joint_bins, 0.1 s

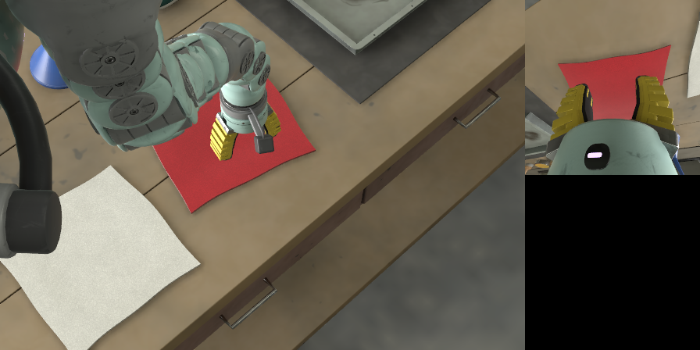R joints -21 4 -21 8 -51 -20 121, 340 275 100, 1 0 -100, -84 -54 0, 58. Torso joints 962. Camera 409 -477 1259, -3 51 -86, 100 4 -1

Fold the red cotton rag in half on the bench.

128 129 128 127 128 128 130 167 128
